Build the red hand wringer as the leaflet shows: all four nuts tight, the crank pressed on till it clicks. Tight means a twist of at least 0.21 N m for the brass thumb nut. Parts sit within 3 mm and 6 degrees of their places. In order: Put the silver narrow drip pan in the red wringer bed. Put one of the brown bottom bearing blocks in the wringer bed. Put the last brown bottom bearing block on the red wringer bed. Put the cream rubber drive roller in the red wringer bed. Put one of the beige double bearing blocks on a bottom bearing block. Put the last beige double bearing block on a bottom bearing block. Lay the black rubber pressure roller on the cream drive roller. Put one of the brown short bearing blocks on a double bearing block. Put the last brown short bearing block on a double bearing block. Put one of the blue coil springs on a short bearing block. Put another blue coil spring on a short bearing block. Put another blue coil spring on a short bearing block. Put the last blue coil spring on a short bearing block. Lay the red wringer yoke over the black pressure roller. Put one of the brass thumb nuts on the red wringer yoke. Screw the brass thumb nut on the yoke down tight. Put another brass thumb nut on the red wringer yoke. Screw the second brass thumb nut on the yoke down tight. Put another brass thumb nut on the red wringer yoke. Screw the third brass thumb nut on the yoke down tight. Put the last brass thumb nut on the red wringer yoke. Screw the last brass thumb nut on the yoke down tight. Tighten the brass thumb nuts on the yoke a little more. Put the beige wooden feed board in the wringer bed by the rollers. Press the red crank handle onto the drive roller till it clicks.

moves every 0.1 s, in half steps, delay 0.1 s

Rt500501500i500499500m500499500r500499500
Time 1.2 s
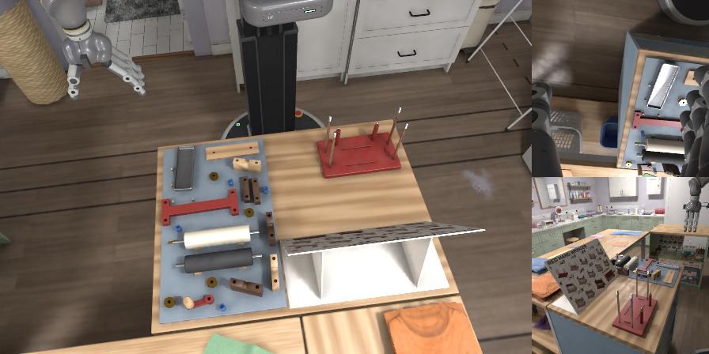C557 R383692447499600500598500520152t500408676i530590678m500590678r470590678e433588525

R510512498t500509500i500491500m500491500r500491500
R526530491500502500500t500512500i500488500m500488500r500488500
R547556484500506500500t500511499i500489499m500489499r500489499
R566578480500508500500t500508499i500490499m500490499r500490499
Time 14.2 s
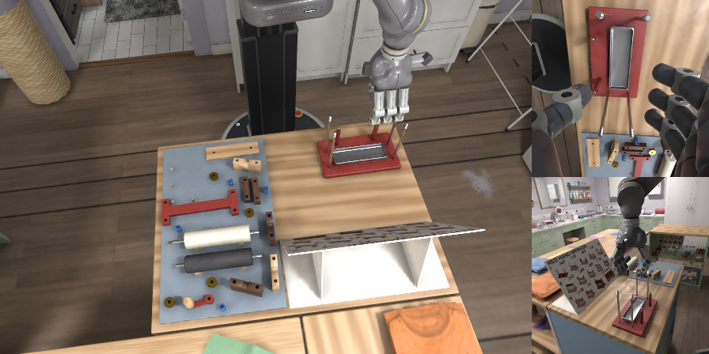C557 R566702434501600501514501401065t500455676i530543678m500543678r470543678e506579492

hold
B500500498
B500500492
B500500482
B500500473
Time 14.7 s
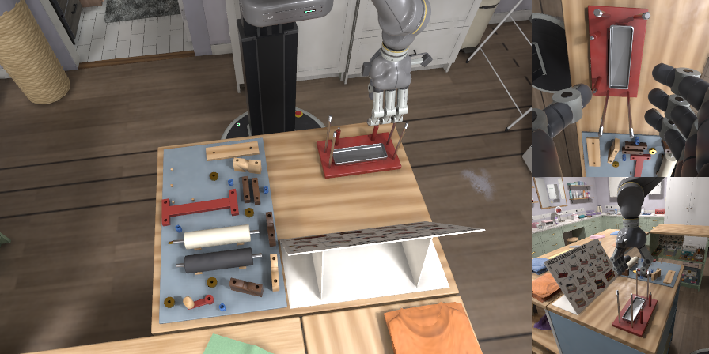C557 R565702434500600502513502401065t500455676i530543678m500543678r470543678e505579491

R497500499 B500500464
B500500456
R497500499 B500500449
B500500442
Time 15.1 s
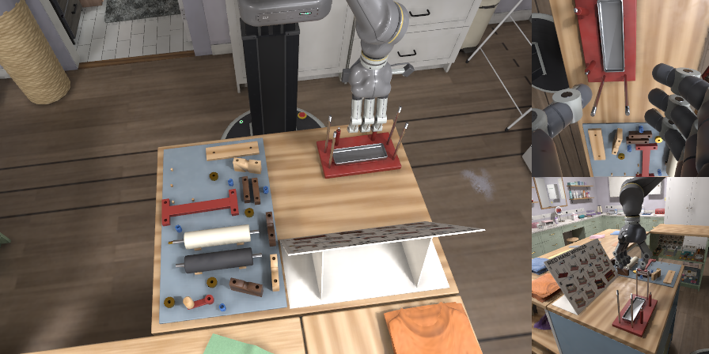C557 R550702427501600502502502400065t500455676i530543678m500543678r470543678e497579490

R497500499500502500500 B500500436
B500500431
B500500427
B500500423
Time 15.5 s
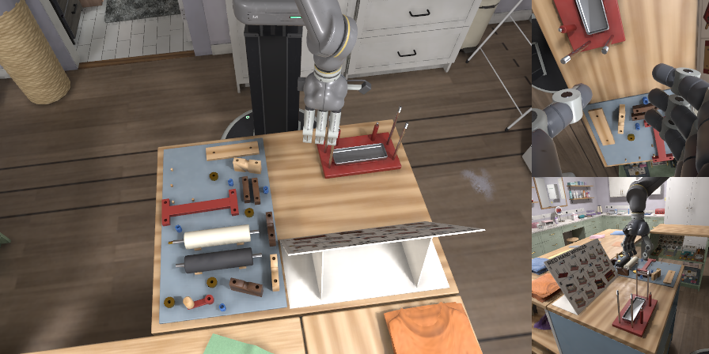C557 R522702418501600501482502402065t500455676i530543678m500543678r470543678e483579491

B500500422
B500500421
B500500421
B500500422
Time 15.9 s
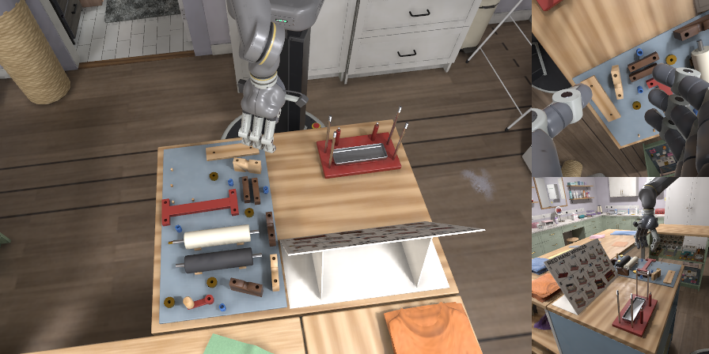C557 R487702415501600501459502409065t500455676i530543678m500543678r470543678e466579496

B500500425
B500500428
B500500432
B500500437
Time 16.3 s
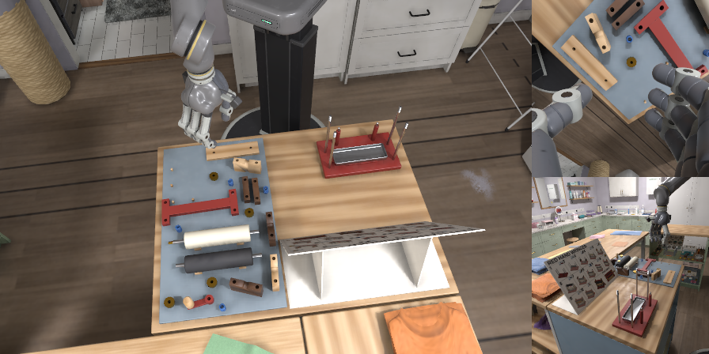C557 R452702421502600501439502421065t500455676i530543678m500543678r470543678e451579504

B500500444
B500500451
R502498499 B500500459
B500500467
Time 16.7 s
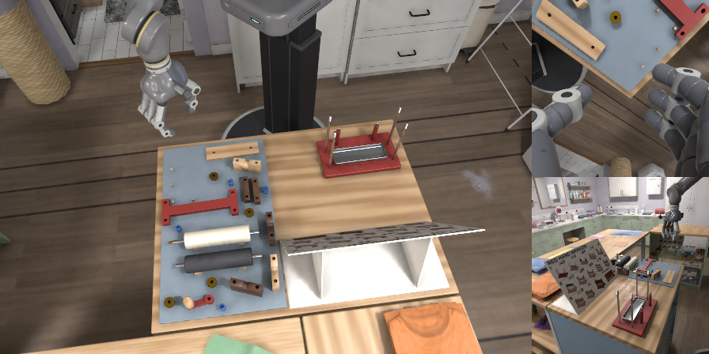C557 R428702431502600501426502433065t500455676i530543678m500543678r470543678e441579512

R502500499 B500500475
B500500484
R504500498500498500500
B507500499
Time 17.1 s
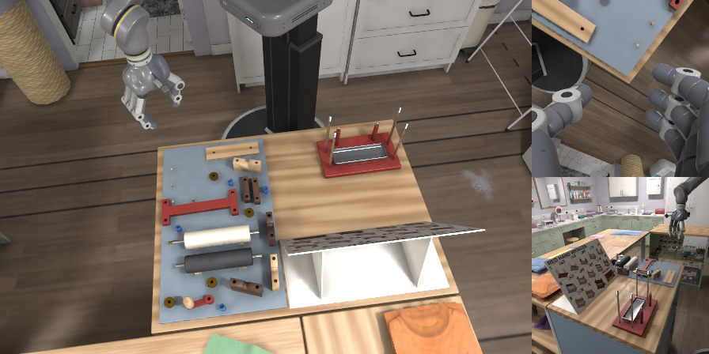C557 R417702436502600500421502439065t500455676i530543678m500543678r470543678e437579517

B521500501
R495502498 B535500501
B546500500
B554500500
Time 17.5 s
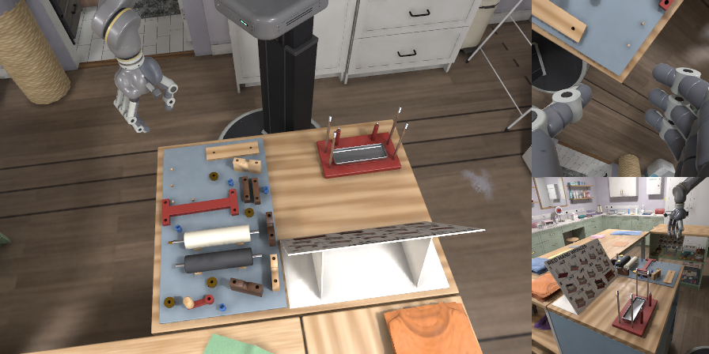C557 R412702431501600500421501439065t500455676i530543678m500543678r470543678e431579511

B556500500
B552500500
B545500500
B534500500
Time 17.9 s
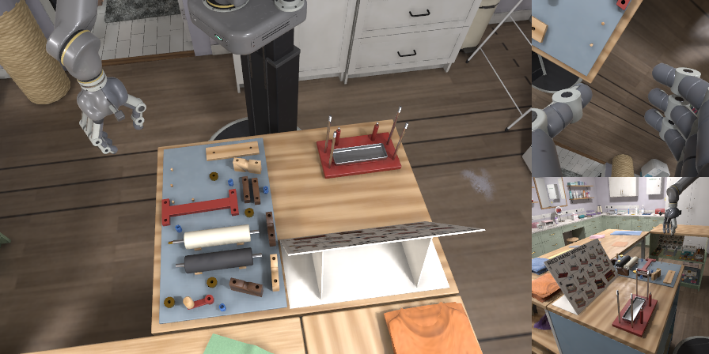C557 R393702415502600500421502439065t500455676i530543678m500543678r470543678e413579495

B520500500
B506500502
B500500508
B499500517
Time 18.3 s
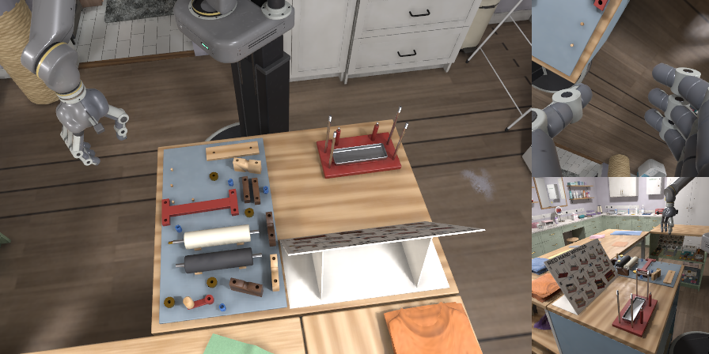C557 R386702408502600501421502439065t500455676i530543678m500543678r470543678e406580489

B500500527
R501502497 B500500537
B500500546
B500500553
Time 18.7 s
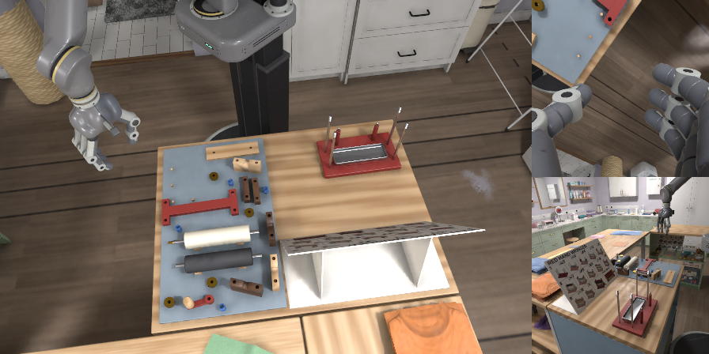C557 R396702403502600500426502433065t500455676i530543678m500543678r470543678e410579485

R502500499 B500500559
B500500566
B500500571
B500500575
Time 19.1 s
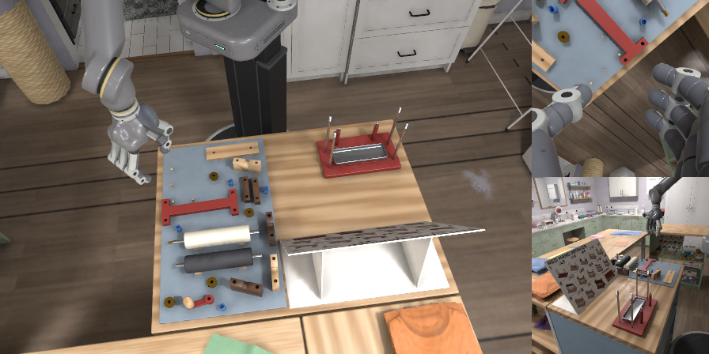C557 R422702393502600501440502420065t500455676i530543678m500543678r470543678e420579476

B499500577
B500500578
B500500578
B500500578
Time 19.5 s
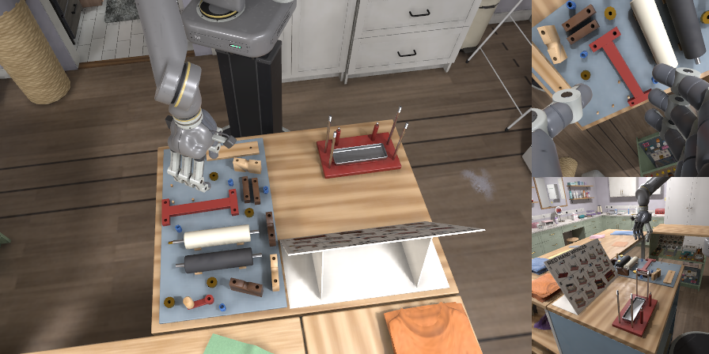C557 R457702388501600501460502408065t500455676i530543678m500543678r470543678e435579468

B500500576
B500500572
B500500568
B500500562
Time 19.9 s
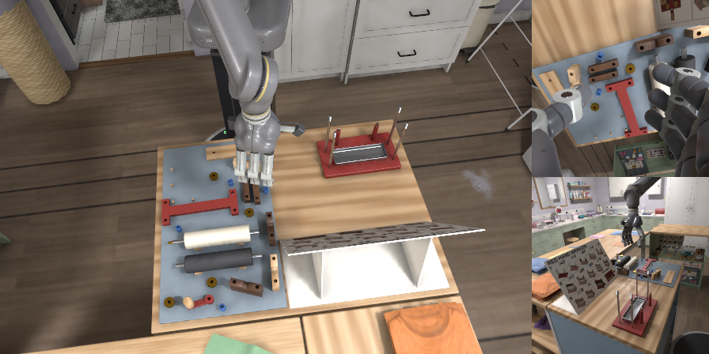C557 R492702390501600502483502402065t500455676i530543678m500543678r470543678e452579463

B500500555
B500500548
B500500539
B500500530
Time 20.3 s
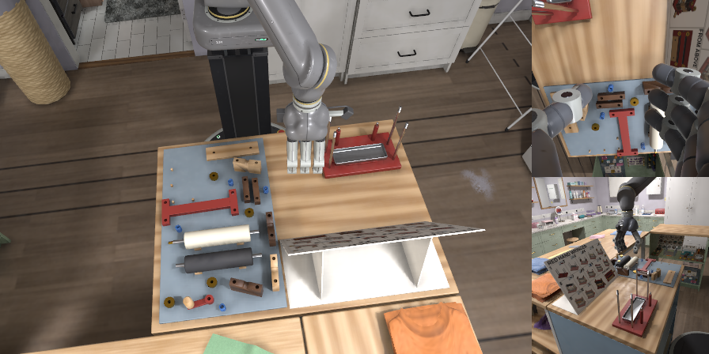C557 R516702398501600502500502400065t500455676i530543678m500543678r470543678e465579462

R497500499 B500500521
B500500512
R497500499
R497500499
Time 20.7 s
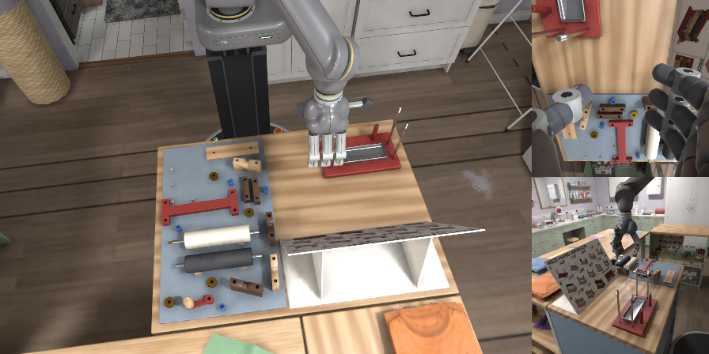C557 R526702402500600502507502400065t500455676i530543678m500543678r470543678e470579463

hold
hold
hold
R500502500
R500514500e500514500
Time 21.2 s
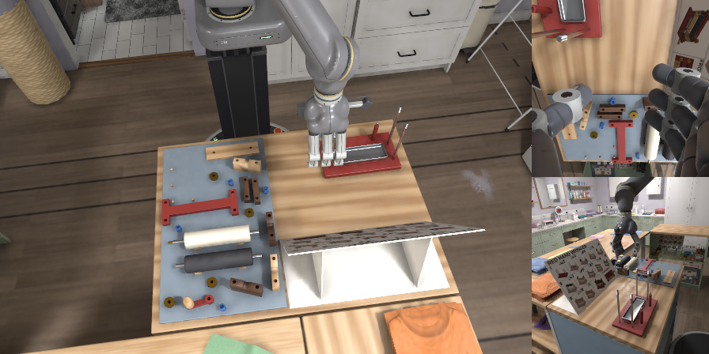C557 R526702402501600502507502400065t500455676i530543678m500543678r470543678e470579463

R500530500e500530500
R500542500e500540500
R500550500e501544497
R500548500e501544497
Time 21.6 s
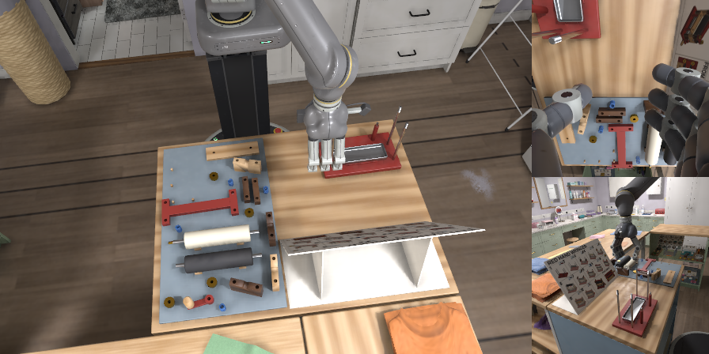C557 R525708402501600502507502400065t500455676i530543678m500543678r470543678e470585462

R500542500e500542500
R500538500e498540501
R501540502e500540500
R500538500e501538502
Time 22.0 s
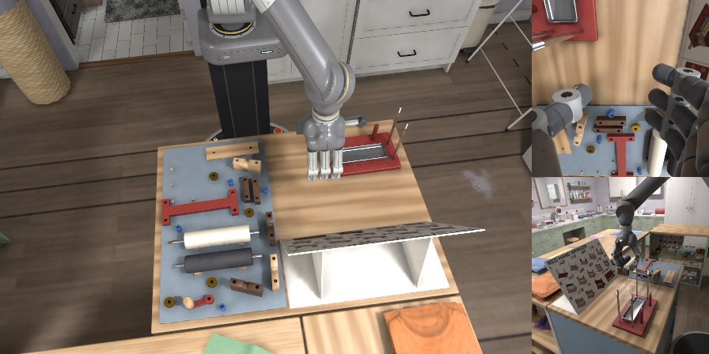C557 R525719402501600502507502400065t500455676i530543678m500543678r470543678e470595462

R500534500e500538504
R500520500e499530507
hold
R500500500
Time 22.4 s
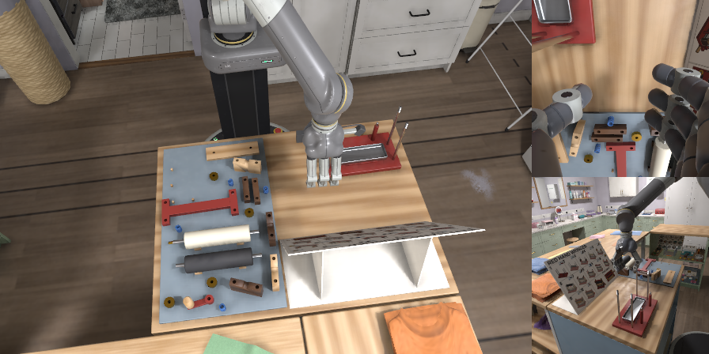C557 R526726402501600502507502400065t500455676i530543678m500543678r470543678e470603463

hold
hold
hold
R491500500501510497500t500493500i500507500m500507500r500507500
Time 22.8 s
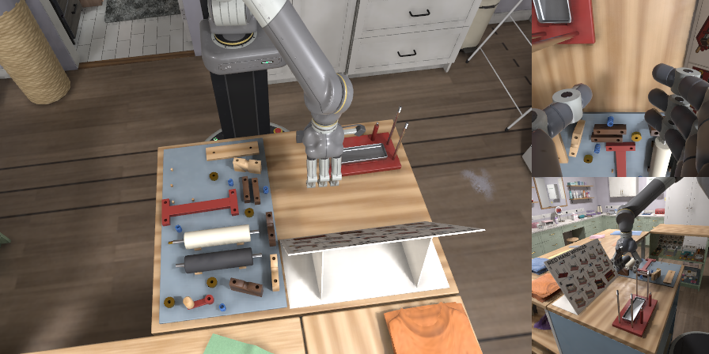C557 R526726402501600502507502400065t500455676i530543678m500543678r470543678e470603463

R481502497502524495500t500485500i500515500m500515500r500515500
R470500496505540491500t500484500i500515500m500515500r500515500
R463500494506552489500
R458500494508560488500
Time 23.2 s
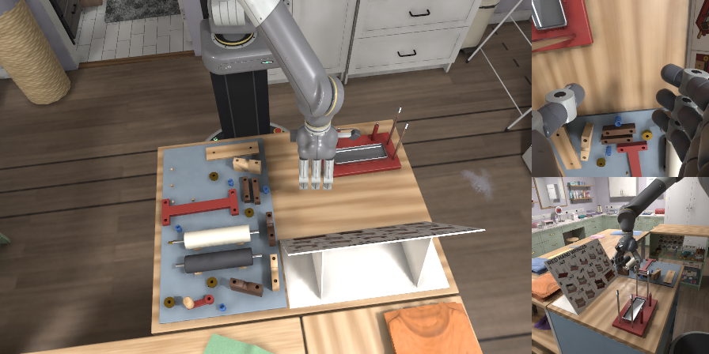C557 R522726401505600503489503401088t500444676i530555678m500555678r470555678e467602464

R456500493510564489500r500502500
R456500493514564487500t500499500
R456500493514562487500
R455500491517562488500
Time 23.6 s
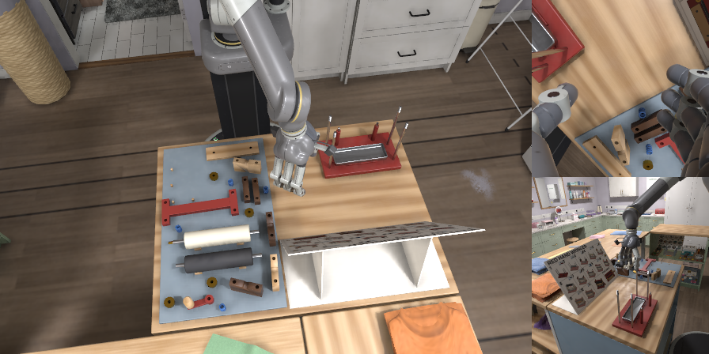C557 R512726401516599506445514418098t500438676i530559678m500559678r470559678e462600467

R458500490519564489500e471504497
R461500486520562491500e473506492
R464500483521560493500
R467502479523562492500
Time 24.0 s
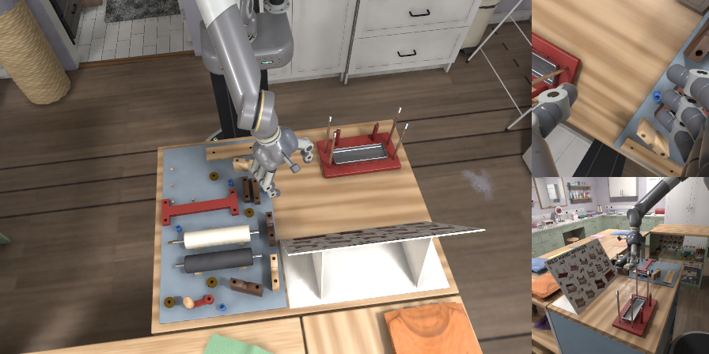C557 R503726399528596508415528456098t500438676i530559678m500559678r470560678e456601467

R470502480526560491500
R472502475527560493500
R476502469528558494500
R483504466530558494500
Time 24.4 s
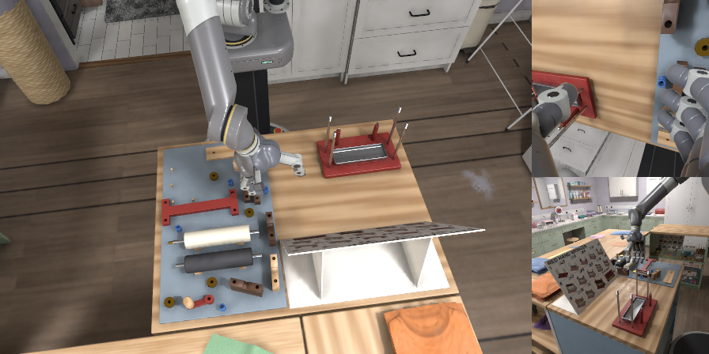C557 R497726394538592511408538507098t500438676i530559678m500559678r470560678e453603463

R486504463532558493500
R490502461534556494500
R491502460535554496500e489536465
R493504459535554496500
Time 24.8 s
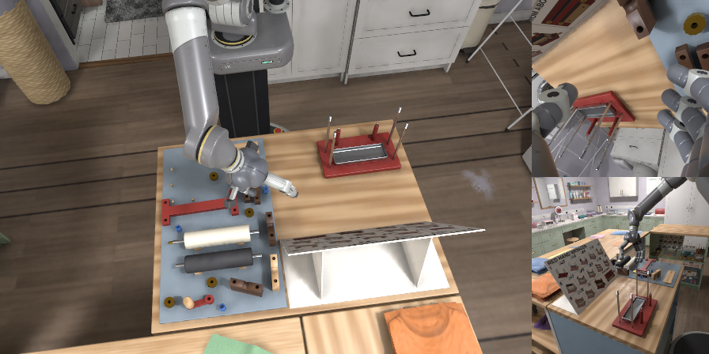C557 R494726386549586514424534555098t500438676i530559678m500559678r470560678e451610456

R492504457537554495500
R492506456540552496500
R492514457540550496500
R495530463536544497500
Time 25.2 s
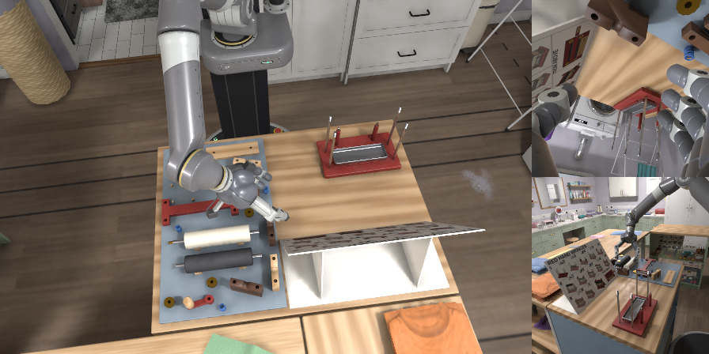C557 R492727377558580517455514588098t500438676i530559678m500559678r470560678e450619448

R496544471530534498500
R497550482519520498500
R496548491506508499500
R499528498
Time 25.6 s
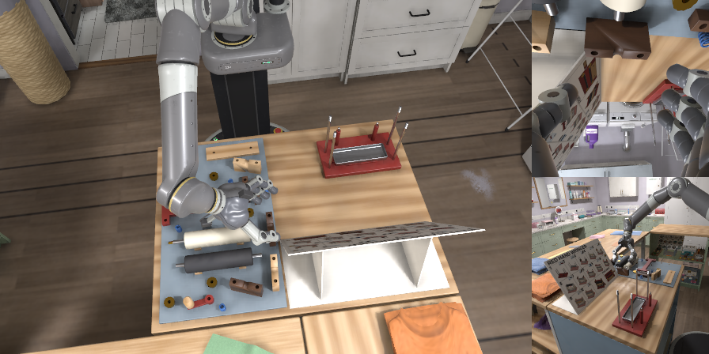C557 R491735370564574519480492598098t500438676i530559678m500559678r470560678e450630439

R500508500
R500498500500502500500
hold
hold
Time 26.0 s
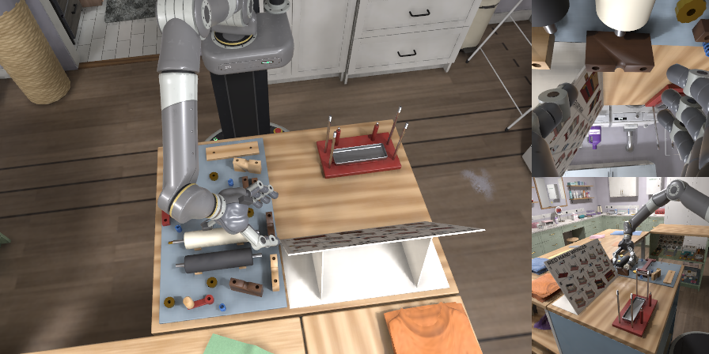C557 R491739370565574518481492598098t500438676i530559678m500559678r470560678e449632438

R498518501498500501500
R498534501
R500542500
R500540500
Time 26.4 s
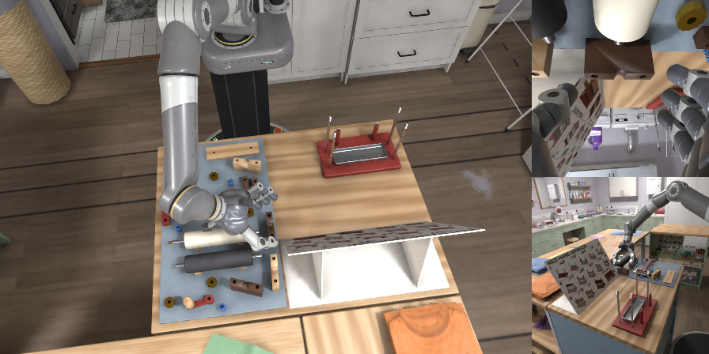C557 R491742370564574518482492598098t500438676i530559678m500559678r470560678e449634437

R501528502
R498518501
R498512501
R500508500
